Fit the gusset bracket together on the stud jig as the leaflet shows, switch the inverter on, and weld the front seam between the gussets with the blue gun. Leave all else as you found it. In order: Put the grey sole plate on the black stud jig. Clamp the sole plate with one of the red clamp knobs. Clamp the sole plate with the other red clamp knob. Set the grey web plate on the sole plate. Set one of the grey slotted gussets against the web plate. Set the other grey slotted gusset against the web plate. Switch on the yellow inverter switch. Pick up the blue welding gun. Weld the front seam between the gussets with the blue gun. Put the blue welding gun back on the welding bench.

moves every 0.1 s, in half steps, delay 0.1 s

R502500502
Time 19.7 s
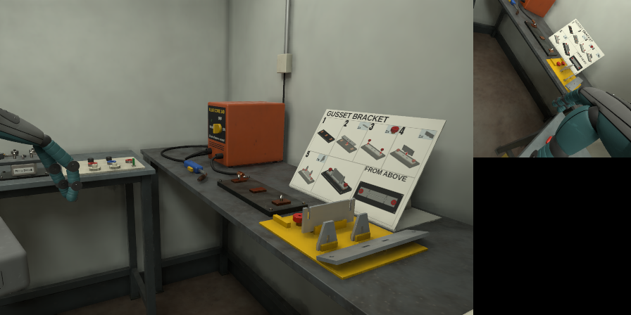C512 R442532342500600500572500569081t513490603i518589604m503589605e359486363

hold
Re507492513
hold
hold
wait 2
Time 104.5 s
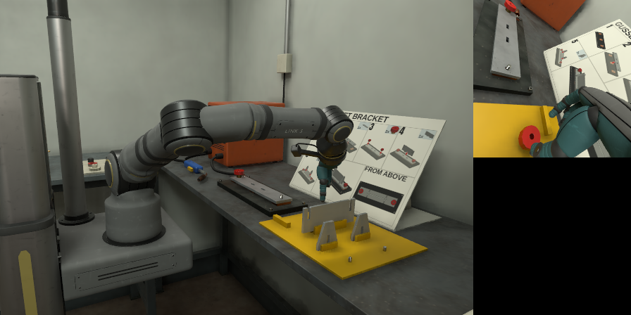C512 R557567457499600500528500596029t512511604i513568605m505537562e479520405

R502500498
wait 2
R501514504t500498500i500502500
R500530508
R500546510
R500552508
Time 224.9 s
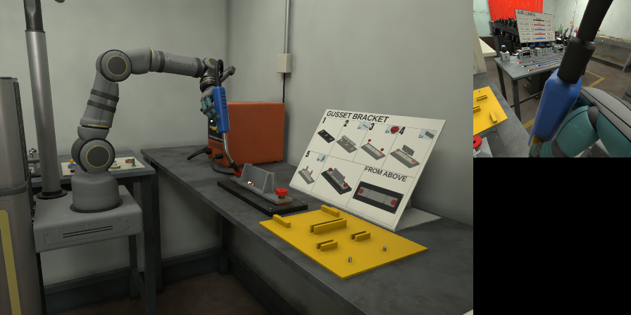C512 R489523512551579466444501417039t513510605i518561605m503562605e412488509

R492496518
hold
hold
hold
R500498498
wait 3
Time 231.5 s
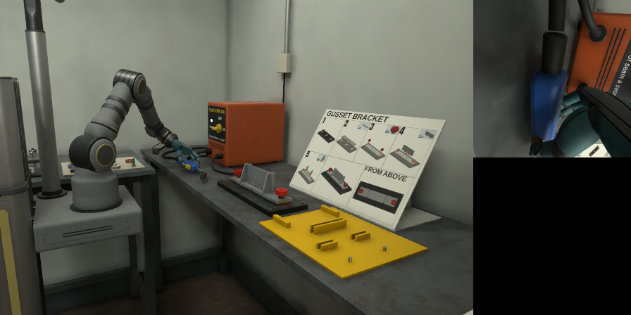C512 R456580586538563432582511556037t513511605i517560605m504561605e414501537

R502506498500500500500
hold
hold
R502498500
hold
hold
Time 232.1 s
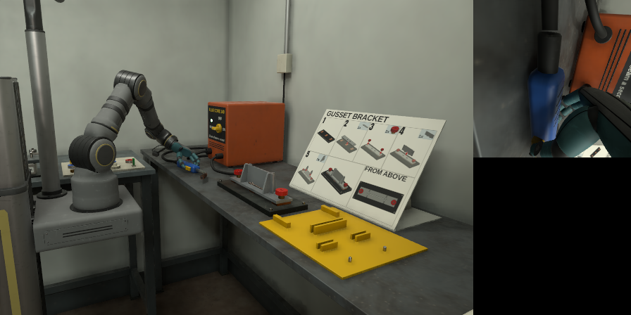C512 R456581586538562432582511556037t512511605i517560605m504561604e414501538

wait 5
Rt501533491i500480494
R502500498t500517498i500490498m500495499
R502502498t500499500i499500500m500500501
Ri500501500m500501500
Rt500499500i500502500m500502500
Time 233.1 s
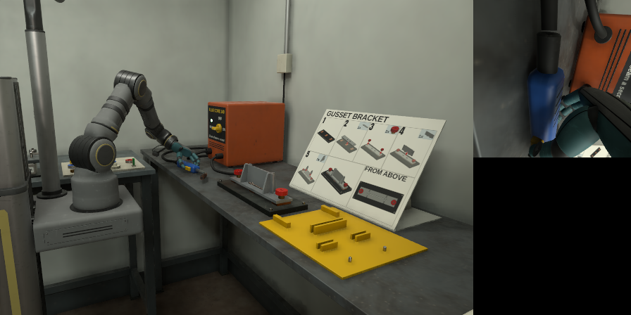C512 R456581586538562432582511556042t513507605i517562606m504562605e414501538

Rt499500500i500502500m500502500
Rt499499500i500503500m500503500
Rt499497499i500510499m500509500
Rt499492499i501517499m500514500
Rt499491499m500513500
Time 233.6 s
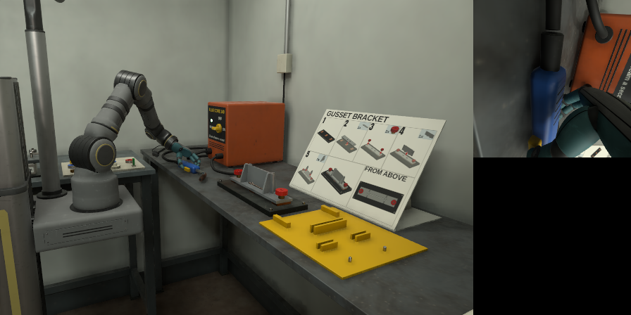C512 R456581586538562432582511556057t513502604i517573605m503571605e414501538

Rt500495500i501507500
Rt500499500
hold
Rt500502500
hold
R500490500
R498476502
R495454505
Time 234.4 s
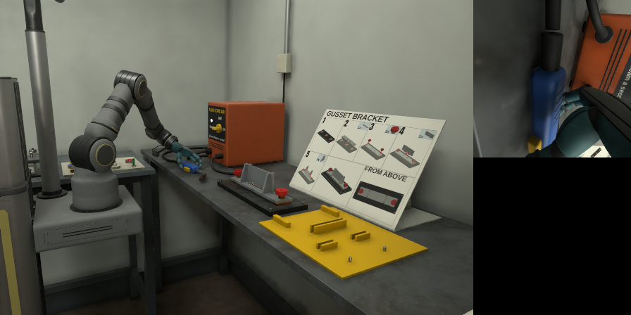C512 R456581586538562432582511556068t512499604i518580605m503579605e414501537

R489432506
R483414506
R475398506
R470394504
R468398503
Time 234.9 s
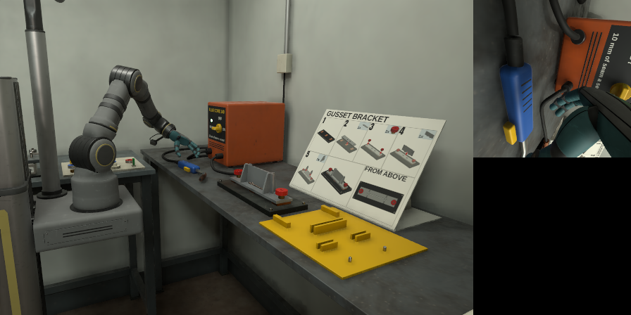C512 R452565588538563432582511556068t512499604i518580605m503579605e411496532

R469414501
R473432500
R481454498
hold
hold
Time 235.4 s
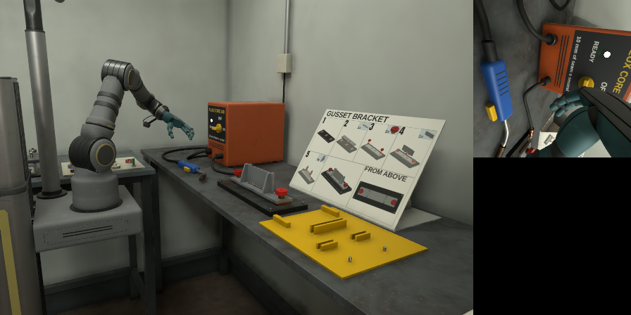C512 R446549588538563432582511556068t512499604i518580605m503579605e407493528

hold
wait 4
R503500497
hold
hold
hold
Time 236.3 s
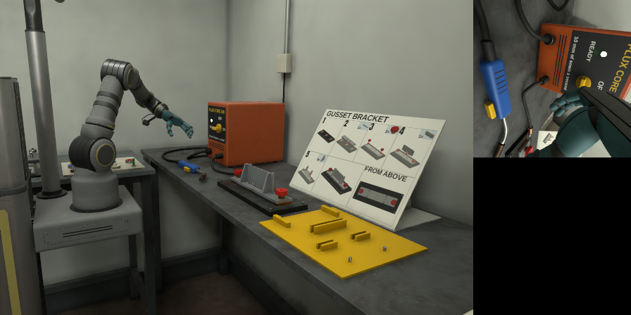C512 R446549588538562432582511556068t512499604i518580605m503579605e407493528

hold
hold
hold
hold
hold
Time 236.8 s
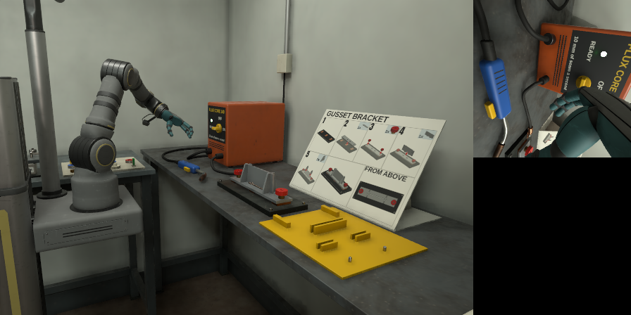C512 R446549588538562432582511556068t512499604i518580605m503579605e407493528

hold
